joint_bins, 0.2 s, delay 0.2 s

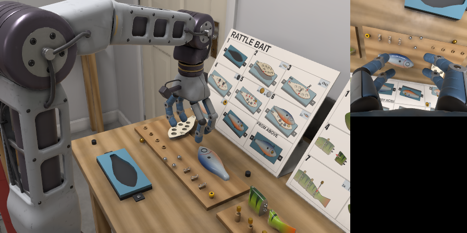R joints -19 -2 107 0 75 -83, 696 131 121, 0 -1 -100, -22 98 -1, 71, tips 18 -49 147, 18 39 141, -18 39 141, -18 -39 141. Torso joints 175. Camera 292 -506 589, 43 75 -50, 87 -49 0

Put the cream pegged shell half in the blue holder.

115 145 108 129 132 130 111 128 131 125 128 128 128 128 128 128 128 128 128 128
